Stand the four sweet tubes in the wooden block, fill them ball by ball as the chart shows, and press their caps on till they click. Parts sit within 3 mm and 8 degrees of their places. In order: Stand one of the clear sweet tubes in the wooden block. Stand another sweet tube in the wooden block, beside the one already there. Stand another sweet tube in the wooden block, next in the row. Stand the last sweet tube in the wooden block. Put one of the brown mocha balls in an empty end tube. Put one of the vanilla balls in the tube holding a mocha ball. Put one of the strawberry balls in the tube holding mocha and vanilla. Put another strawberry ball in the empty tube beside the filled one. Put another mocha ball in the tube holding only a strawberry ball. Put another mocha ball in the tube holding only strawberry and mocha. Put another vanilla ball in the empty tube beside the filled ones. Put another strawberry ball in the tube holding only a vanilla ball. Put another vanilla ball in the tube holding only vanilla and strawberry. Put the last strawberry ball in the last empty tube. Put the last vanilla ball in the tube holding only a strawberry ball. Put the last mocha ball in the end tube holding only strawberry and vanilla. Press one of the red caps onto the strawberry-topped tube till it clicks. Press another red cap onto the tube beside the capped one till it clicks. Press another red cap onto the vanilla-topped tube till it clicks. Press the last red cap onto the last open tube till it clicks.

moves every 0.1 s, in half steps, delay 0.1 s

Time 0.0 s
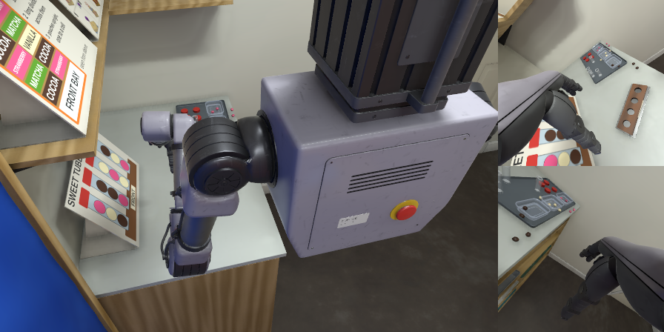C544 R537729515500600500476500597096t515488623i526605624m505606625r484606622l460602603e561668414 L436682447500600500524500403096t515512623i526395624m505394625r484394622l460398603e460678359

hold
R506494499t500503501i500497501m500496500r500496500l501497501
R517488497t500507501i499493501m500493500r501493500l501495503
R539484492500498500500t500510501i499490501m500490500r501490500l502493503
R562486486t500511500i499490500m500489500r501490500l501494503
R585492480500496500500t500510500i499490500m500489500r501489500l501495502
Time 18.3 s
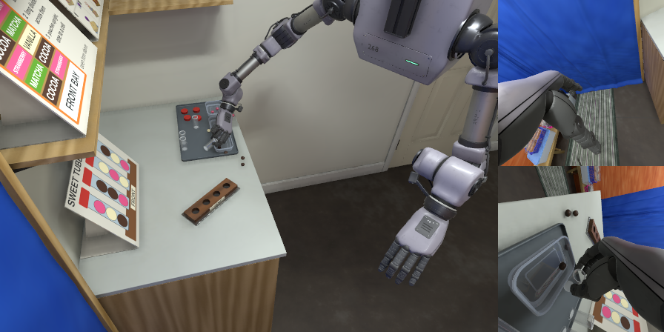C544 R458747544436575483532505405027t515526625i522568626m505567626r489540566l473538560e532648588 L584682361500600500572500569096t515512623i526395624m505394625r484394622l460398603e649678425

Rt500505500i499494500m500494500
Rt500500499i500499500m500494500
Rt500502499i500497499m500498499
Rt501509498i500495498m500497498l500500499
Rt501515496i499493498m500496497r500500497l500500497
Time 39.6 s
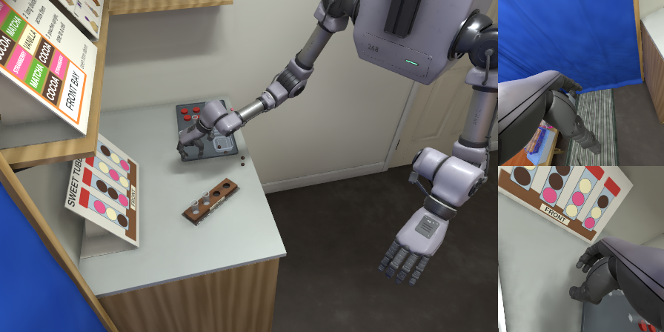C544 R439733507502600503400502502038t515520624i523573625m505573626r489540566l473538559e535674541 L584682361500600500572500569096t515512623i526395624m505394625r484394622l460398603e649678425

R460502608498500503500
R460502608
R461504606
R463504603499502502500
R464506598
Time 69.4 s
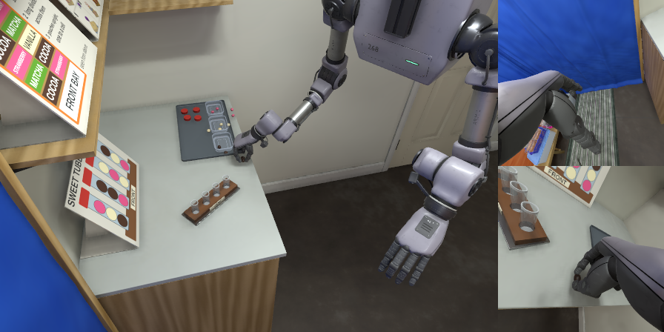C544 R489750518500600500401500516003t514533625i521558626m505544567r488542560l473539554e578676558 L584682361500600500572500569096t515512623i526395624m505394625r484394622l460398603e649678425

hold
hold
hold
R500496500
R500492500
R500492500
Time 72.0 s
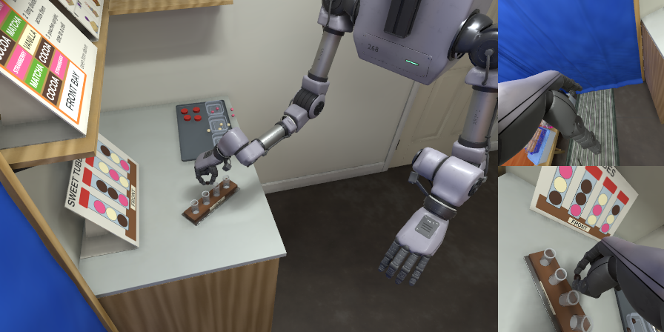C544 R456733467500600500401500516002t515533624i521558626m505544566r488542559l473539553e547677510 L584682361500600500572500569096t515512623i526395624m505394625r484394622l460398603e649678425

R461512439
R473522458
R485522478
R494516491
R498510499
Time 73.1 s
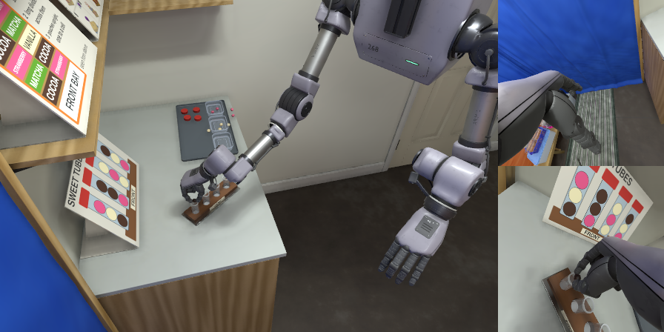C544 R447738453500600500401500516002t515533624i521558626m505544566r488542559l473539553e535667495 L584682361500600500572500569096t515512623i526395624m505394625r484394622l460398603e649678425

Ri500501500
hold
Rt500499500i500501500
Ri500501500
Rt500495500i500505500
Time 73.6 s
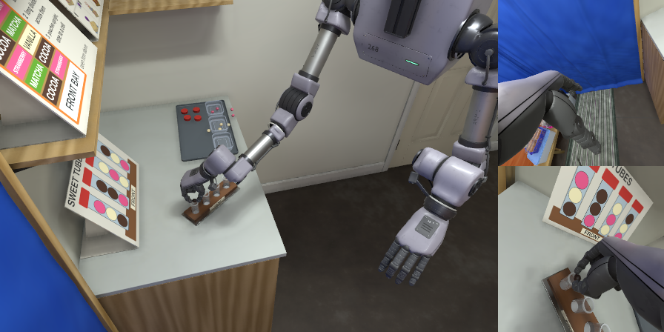C544 R447738453500600500401500516005t514532624i522560626m505544566r488542559l473539553e535667495 L584682361500600500572500569096t515512623i526395624m505394625r484394622l460398603e649678425

Ri500506500m500500504r500499504l500499503
Rt500497500m500500506r500499505l500499504
Ri500502500m500500506r500499505l500499505
Rt501500500m500500504r500499504
Rl500500502
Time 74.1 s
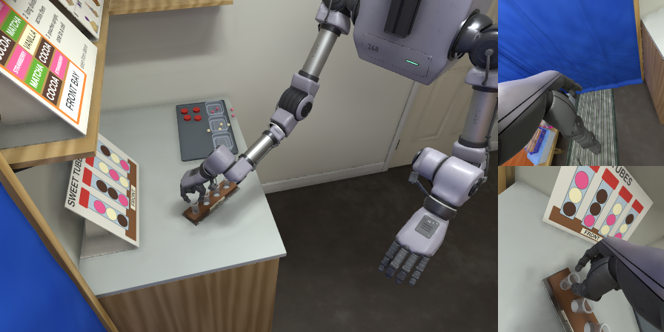C544 R447738453500600500401500516012t514527624i522565626m505543572r489540563l473538557e535667495 L584682361500600500572500569096t515512623i526395624m505394625r484394622l460398603e649678425

Rl500500501
R500498500
R501494506
R502488516
R505488537500504500500
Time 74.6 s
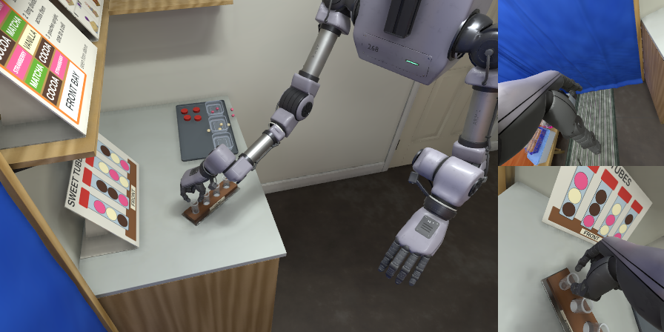C544 R447737453500600500401500516012t515527624i522565626m505543574r489540566l473538559e535668496 L584682361500600500572500569096t515512623i526395624m505394625r484394622l460398603e649678425

R508492560500510500500
R510496583500516500500
R512500599501520498500
R512504609501522498500
R513508607500524500500
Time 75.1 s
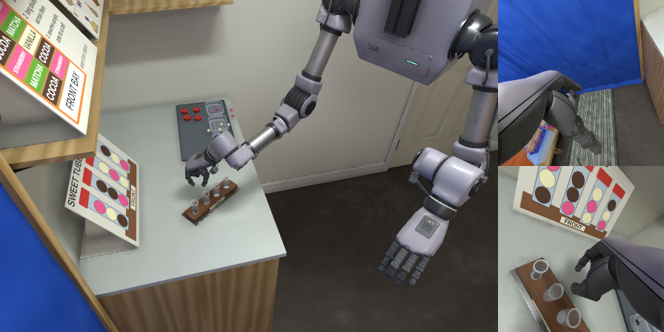C544 R450736473500600500404500528012t515527624i522565626m505543574r489540566l473538559e540674509 L584682361500600500572500569096t515512623i526395624m505394625r484394622l460398603e649678425

R513508607500526500500
R512508609500528500500
R511508608503526499500
R512508609503528499500
R513508611500528500500
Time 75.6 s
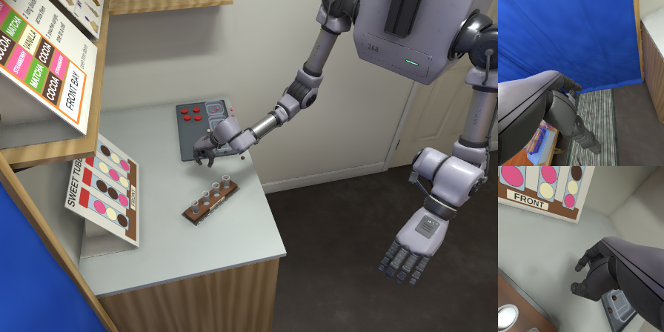C544 R453738501500600500413500550012t515527624i522565626m505543574r489540566l473538559e545678529 L584682361500600500572500569096t515512623i526395624m505394625r484394622l460398603e649678425

R514508610500528500500
R512508609501528498500
R512508609501530498500
R512506609500530500500
R512508609500528500500
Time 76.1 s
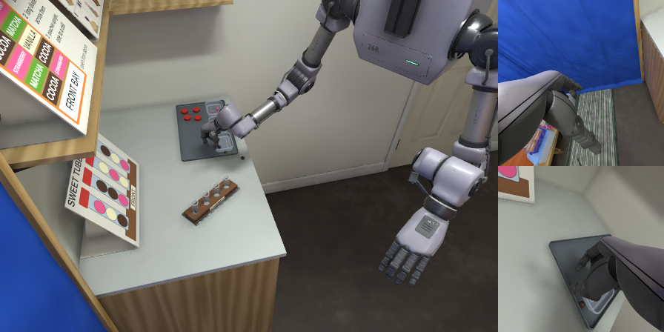C544 R457740530500600500429500571012t515527624i522565626m505543574r489540566l473538559e546676550 L584682361500600500572500569096t515512623i526395624m505394625r484394622l460398603e649678425

R512508609501528498500
R512508609501528498500
R513506607500526500500
R514508613502524501500
R512508609503522499500
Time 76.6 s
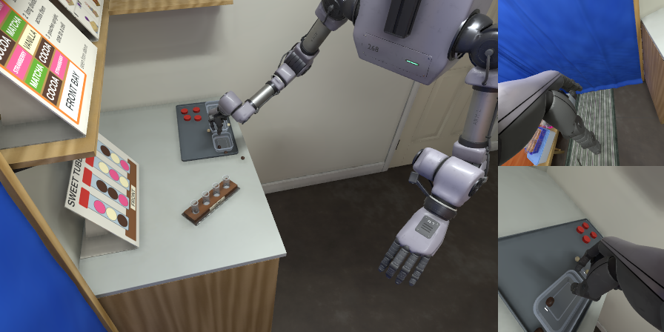C544 R461742559500600499449500586012t515527624i522565626m505543574r489540566l473538559e544668569 L584682361500600500572500569096t515512623i526395624m505394625r484394622l460398603e649678425

R512510601501522498500
R509512588500518500500
R510516576500514500500
R506516549500508500500
R504514527
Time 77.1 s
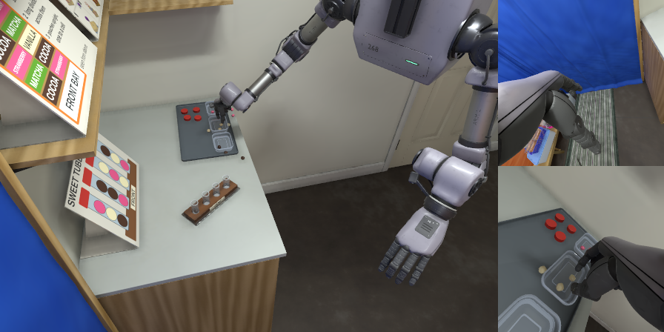C544 R464745582500600500463500593012t515527624i522565626m505543574r489540566l473538559e543659582 L584682361500600500572500569096t515512623i526395624m505394625r484394622l460398603e649678425

R502510511
R501508506
hold
hold
hold
R498508499
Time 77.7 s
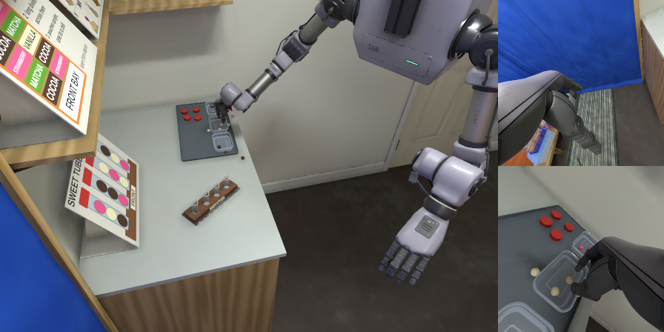C544 R464747585500600500464500593012t515527624i522565626m505543574r489540566l473538559e543659582 L584682361500600500572500569096t515512623i526395624m505394625r484394622l460398603e649678425

R497516498
R498524499
R500528500
R500526500
R500518500
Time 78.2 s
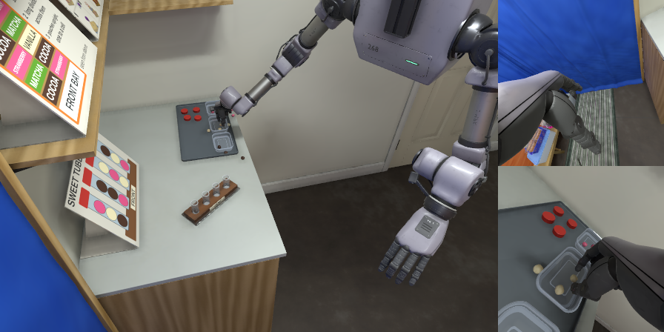C544 R463753585500600500464500593012t515527624i522565626m505543574r489540566l473538559e542662577 L584682361500600500572500569096t515512623i526395624m505394625r484394622l460398603e649678425

hold
R500502500
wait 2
Rt500502500i500497500
Rt500505500i500494500
hold
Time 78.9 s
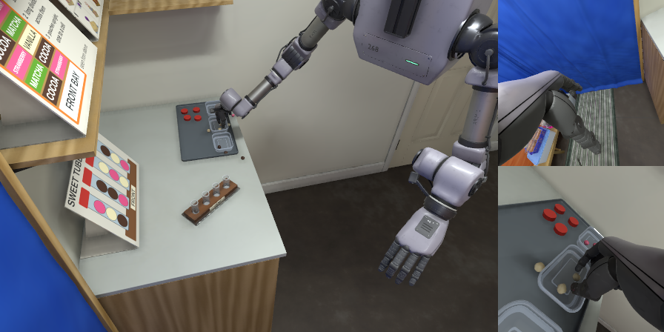C544 R463754585500600500464500593011t515528624i522565626m505543574r489540566l473538559e542664575 L584682361500600500572500569096t515512623i526395624m505394625r484394622l460398603e649678425

Rt500505500i500494500
Rt500504500i500494500
Rt500501500i500497499
Rt500505498i499493497m500500499r500501498l500500499
Rt501506498m500500497r500500497l500500497
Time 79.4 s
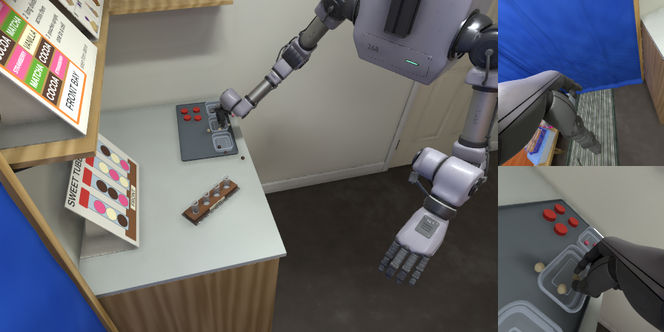C544 R463754585500600500464500593004t515532625i521559627m505543574r489540566l473538559e542664575 L584682361500600500572500569096t515512623i526395624m505394625r484394622l460398603e649678425

Rt501508498i499493498
R500502500m500500497r500500497
R500500500m500500497r500500497l500500498
R500492500m500500497
R500484500m500500497r500501498l500501498
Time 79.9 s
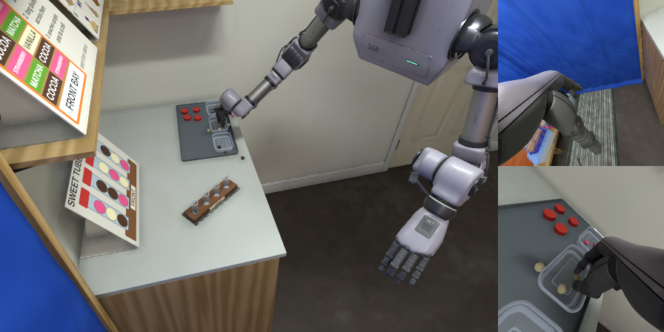C544 R463754584500600500464500593003t514533624i521558626m505544570r489540561l473538556e542664575 L584682361500600500572500569096t515512623i526395624m505394625r484394622l460398603e649678425

R499476502
R500470500
R500474500
R500484500
R500492500
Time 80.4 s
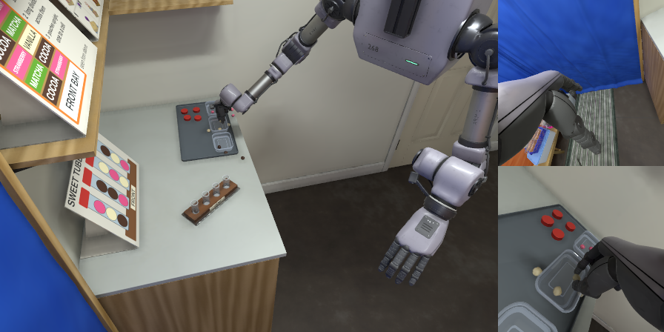C544 R463748585500600500464500593003t514533624i521558626m505543567r488541559l473539554e543660580 L584682361500600500572500569096t515512623i526395624m505394625r484394622l460398603e649678425

hold
hold
R500500500
R498498499
R498490492
R497482479500498500500
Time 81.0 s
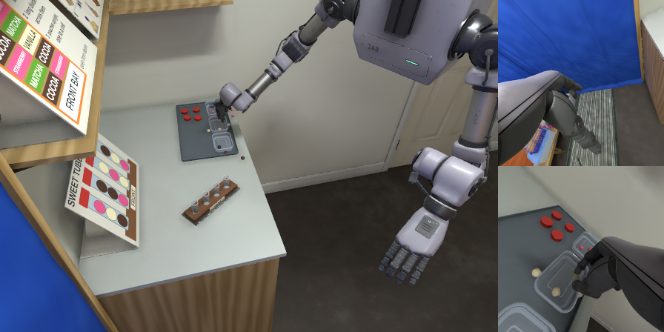C544 R463747585500600500464500593003t514533624i521558626m505543567r488541559l473539554e542659581 L584682361500600500572500569096t515512623i526395624m505394625r484394622l460398603e649678425

R495480453500494500500
R491480430500490500500
R491482405500486500500t503507499m500501499r500501499l500501499
R489486397500484500500
R488490391500484500500
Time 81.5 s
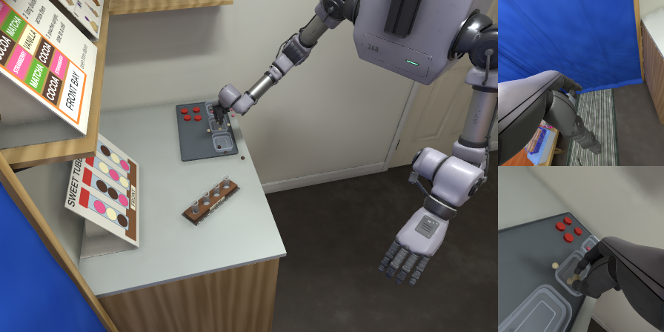C544 R461742570500600500458500591003t514533624i521558626m505544567r488541559l473539554e543662577 L584682361500600500572500569096t515512623i526395624m505394625r484394622l460398603e649678425

R486490390500482500500
R487488389500480500500
R487490389500480500500
R488490391500480500500
R486490390500478500500
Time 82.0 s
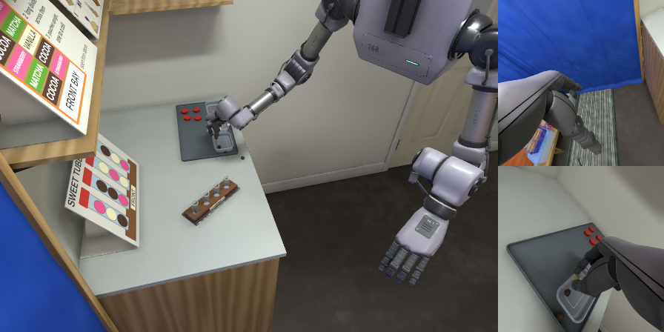C544 R458739541500600500443500582004t516532625i521558626m505544566r488542559l472539553e544673558 L584682361500600500572500569096t515512623i526395624m505394625r484394622l460398603e649678425

R487490389500478500500
R488490391498480499500
R486490390499478502500
R486490390499478502500
R487490389500478500500
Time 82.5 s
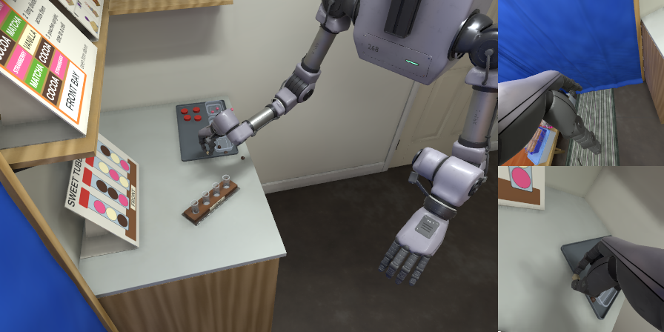C544 R454736513500600500428500570003t516533625i521558626m505544566r488542559l472539553e543678536 L584682361500600500572500569096t515512623i526395624m505394625r484394622l460398603e649678425

R487488389500480500500
R488488391499480502500
R489490390497480501500
R487490389498480499500t500507498
R487492389500482500500
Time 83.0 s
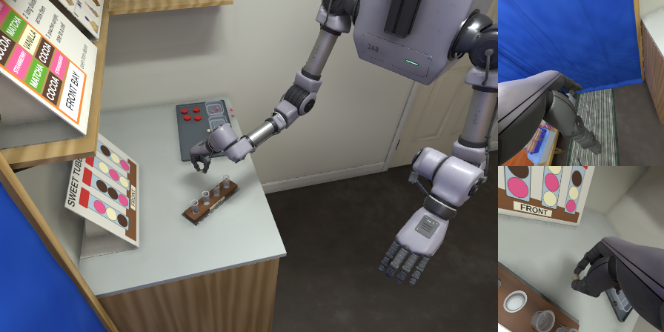C544 R451734484500600500416500555003t516533625i521558626m505544566r488542559l472539553e540675514 L584682361500600500572500569096t515512623i526395624m505394625r484394622l460398603e649678425

R488496391500484500500
R489504400500484500500
R490512417499488502500
R494522441499492502500
R498524467
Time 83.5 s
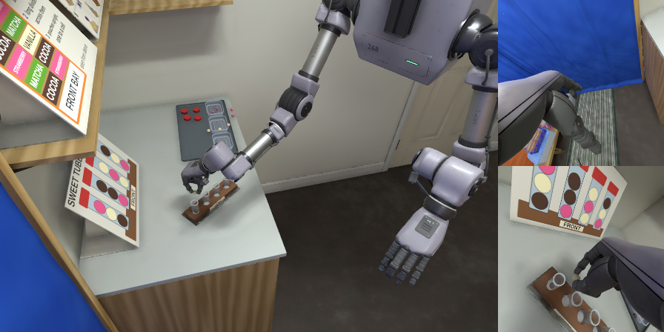C544 R447734457500600501409500542003t514533625i521558626m505544566r488542559l472539553e534666494 L584682360500600500572500569096t515512623i526395624m505394625r484394622l460398603e649678425

R497518486
R499512497t503507498
R500506500
R500504500
hold
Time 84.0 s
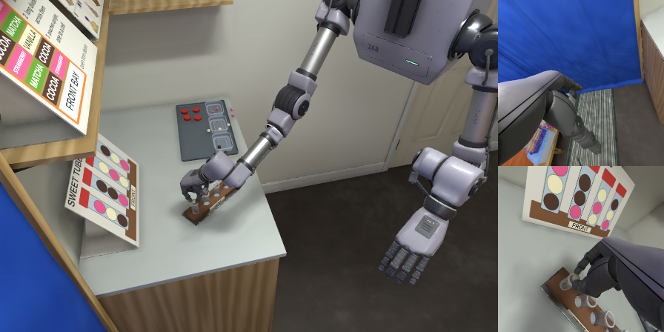C544 R447738452500600500409500541003t515533625i521558626m505544566r488542559l472539553e531662489 L584682361500600500572500569096t515512623i526395624m505394625r484394622l460398603e649678425

hold
hold
R499498504
R499496509
R499496509
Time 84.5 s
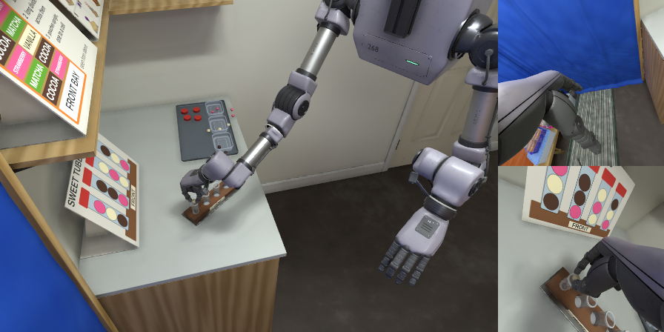C544 R447738453500600500409500541003t515533625i521558626m505544566r488542559l472539553e531662489 L584682361500600500572500569096t515512623i526395624m505394625r484394622l460398603e649678425

hold
hold
hold
Rt501503499i500496499
Rt500501500i500499500
Rt500499500i500501500
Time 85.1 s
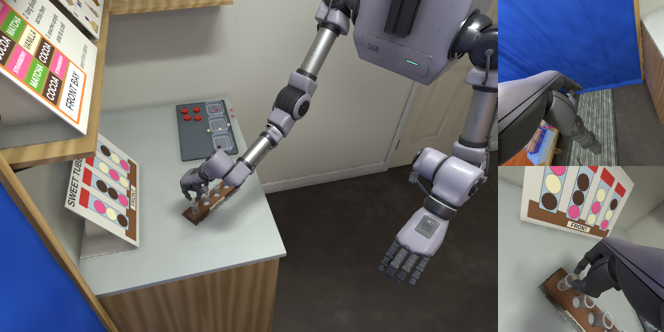C544 R447737454500600500409500541003t515533625i521558626m505544566r488542559l472539553e531663490 L584682361500600500572500569096t515512623i526395624m505394625r484394622l460398603e649678425

hold
Rt500499500i500501500
Rt500499500i500501500
Rt500495500i500505500
Ri501506499m500499504r500499504l500499503
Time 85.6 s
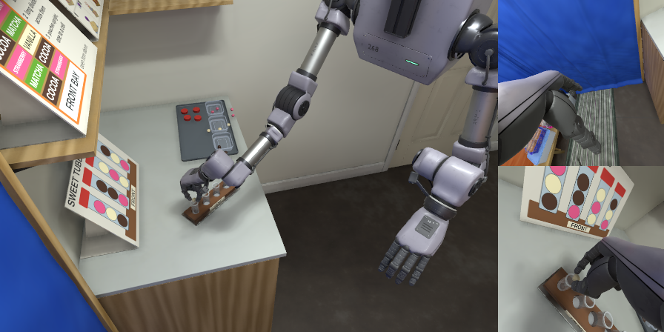C544 R447737454500600500409500541006t515531625i522560626m505544566r488542559l472539553e531663490 L584682361500600500572500569096t515512623i526395624m505394625r484394622l460398603e649678425

Rt500497499m500500505r500499505l500499504
Rt500500499i500502500m500500506r500499505l500499504
Rt500501500m500500505r500499504l500499503
Rl500499502
hold
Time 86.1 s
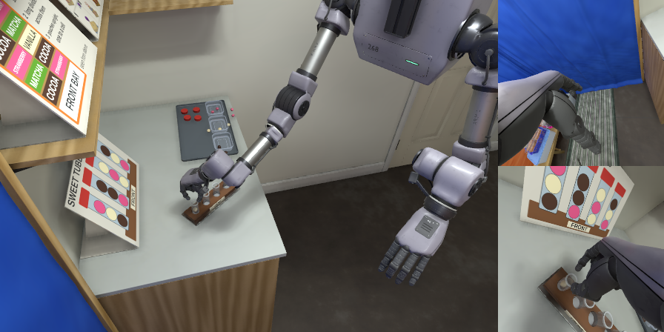C544 R447737454500600500409500541012t515527624i522566626m505544572r489541564l473538558e531663490 L584682361500600500572500569096t515512623i526395624m505394625r484394622l460398603e649678425

R500498500l500500501
R501494506
R503490514
R507490533500502500500
R512490558500506500500
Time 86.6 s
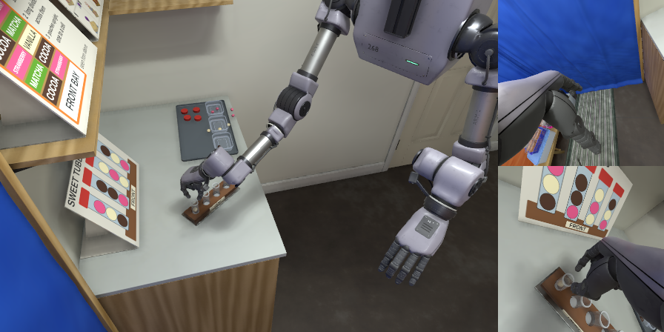C544 R447736456500600500409500541012t515528625i522565626m505544574r489540566l473538559e532664492 L584682361500600500572500569096t515512623i526395624m505394625r484394622l460398603e649678425

R515496582500510500500
R519502599500512500500
R520506604500514500500
R519508606500514500500
R519508609501516498500
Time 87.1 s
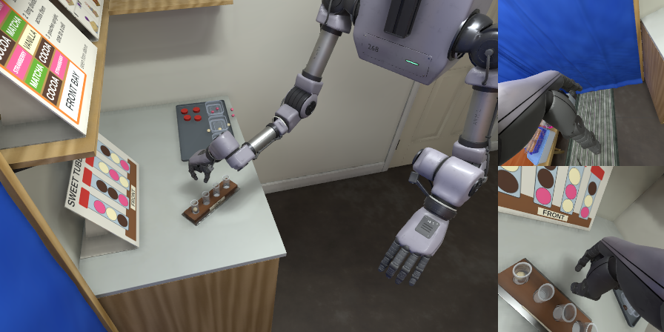C544 R452736479500600500413500550012t515528625i522565626m505544574r489540566l473538559e541674509 L584682361500600500572500569096t515512623i526395624m505394625r484394622l460398603e649678425

R519508609501516498500
R519508606500516500500
R521508607500518500500
R521508607501518498500
R519510609501518498500
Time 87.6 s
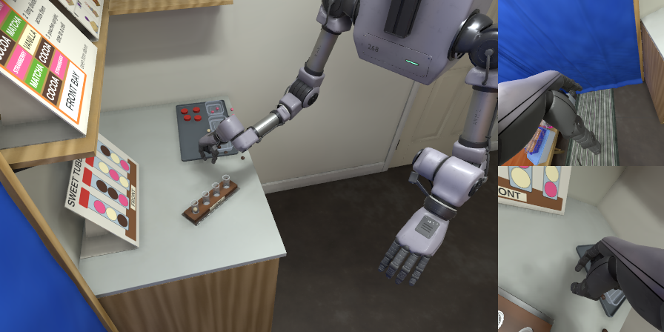C544 R457738507500600499422500562012t515528625i522565626m505544574r489540566l473538559e547679531 L584682361500600500572500569096t515512623i526395624m505394625r484394622l460398603e649678425

R519510609500518500500
R519508606500518500500
R519508606500518500500
R519508606500518500500
R521508607501518498500
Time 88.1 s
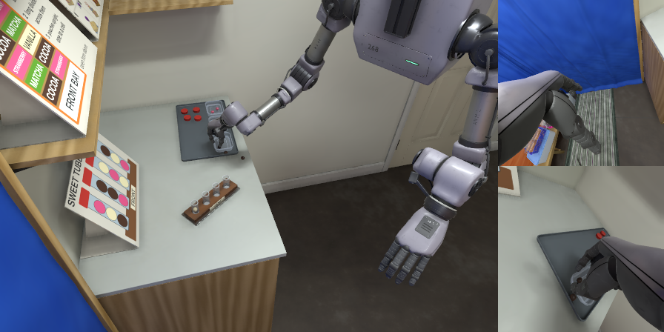C544 R463740536500600499433500575012t515528625i522565626m505544574r489540566l473538559e549675555 L584682361500600500572500569096t515512623i526395624m505394625r484394622l460398603e649678425

R521508607501518498500
R519506606500518500500
R520508604500518500500
R521508607501518498500
R521508607501516498500
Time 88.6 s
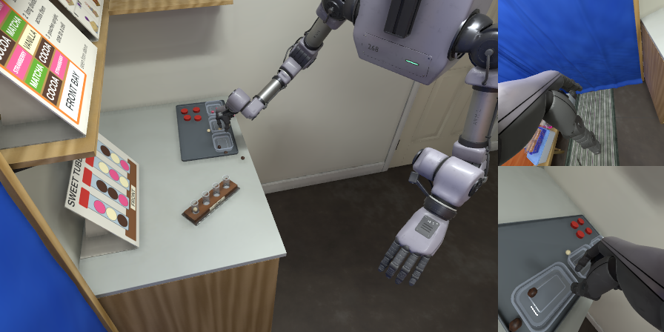C544 R468742564500600499447501585012t515528625i522565626m505544574r489540566l473538559e550665577 L584682361500600500572500569096t515512623i526395624m505394625r484394622l460398603e649678425

R521506607500516500500
R521508607500516500500
R518510603502514501500
R518512600502512501500
R517512590500510500500
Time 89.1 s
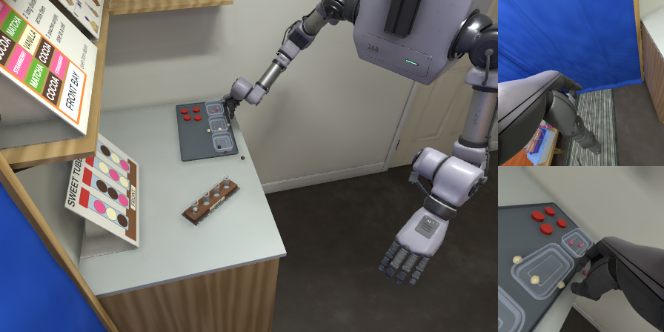C544 R474745592500600500459500591012t515528625i522565626m505544574r489540566l473538559e548651592 L584682361500600500572500569096t515512623i526395624m505394625r484394622l460398603e649678425

R514514569501508498500
R510516547501506498500
R507516526
R502510511
R502508504
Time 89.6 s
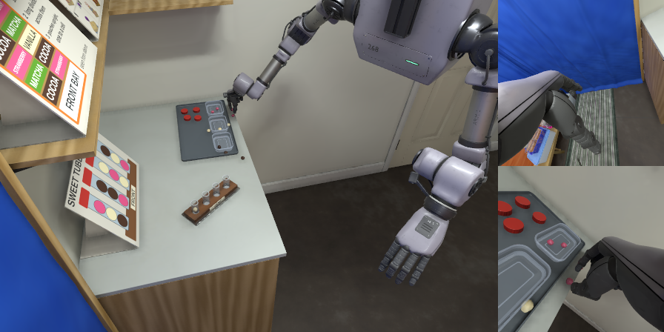C544 R477748606500600500464500593012t515528625i522565626m505544574r489540566l473538559e548647595 L584682361500600500572500569096t515512623i526395624m505394625r484394622l460398603e649678425

R500504500
hold
hold
R498506499
R497516498
R498526496
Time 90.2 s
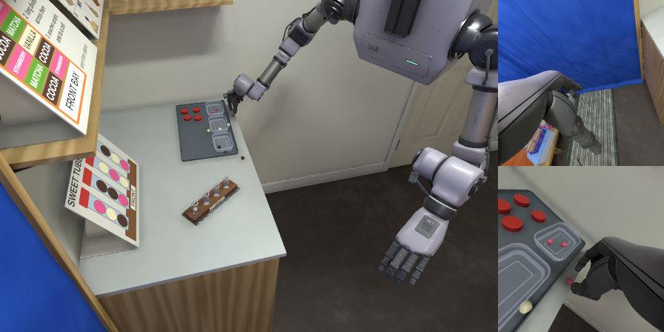C544 R477750606500600500464500593012t515528625i522565626m505544574r489540566l473538559e548649594 L584682361500600500572500569096t515512623i526395624m505394625r484394622l460398603e649678425

R501530498
R501526498
R500516500
R500508500
hold
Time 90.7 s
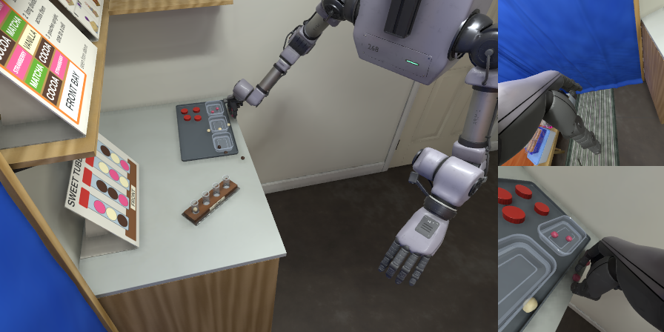C544 R476756605501600500464500593012t515528625i522565626m505544574r489540566l473538559e549655588 L584682361500600500572500569096t515512623i526395624m505394625r484394622l460398603e649678425

hold
hold
Rt500502500i500496500
Rt500506500i500493500
Ri500493500
Rt500505500i500493500
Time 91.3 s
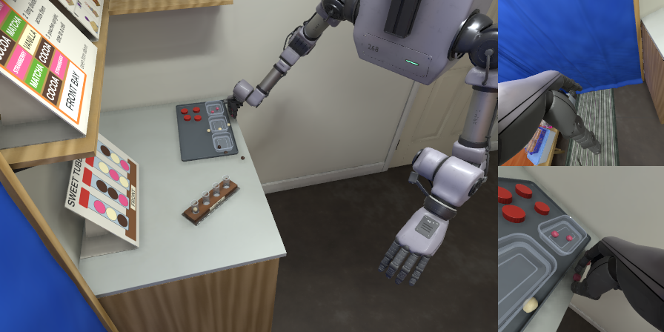C544 R476756605500600500464500593008t515530625i522562626m505544574r489540566l473538559e549656588 L584682361500600500572500569096t515512623i526395624m505394625r484394622l460398603e649678425

Rt500501499i500497499
Rt500506498i499493497m500500499r500500499l500500499
Rt501507498m500500497r500500497l500500497
Rt501508498i499493498
R499500502m500500497r500500497
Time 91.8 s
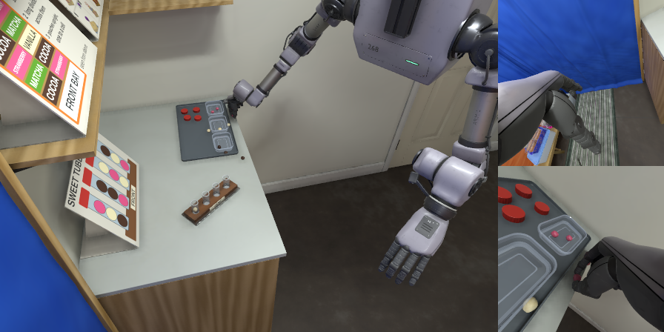C544 R477756605500600500464500593004t514532624i521558626m505544573r489540564l473538558e549656588 L584682361500600500572500569096t515512623i526395624m505394625r484394622l460398603e649678425

R499494502t502507498m500500497r500500497l500500498
R500484500m500500497
R500474500
R500468500m500500497r500501498l500501499
R500474500
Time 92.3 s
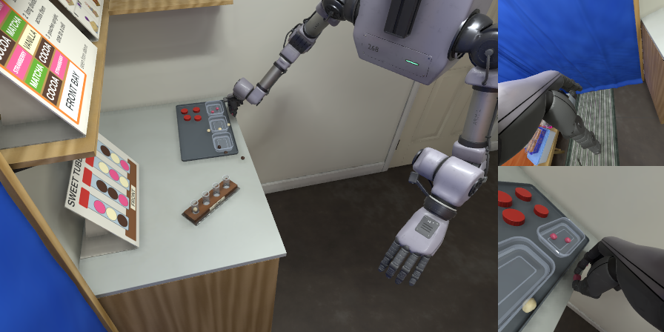C544 R476753605500600500464500593003t515533624i521558626m505544568r489540560l473538555e549653591 L584682361500600500572500569096t515512623i526395624m505394625r484394622l460398603e649678425

R500482500
hold
hold
hold
R497490491
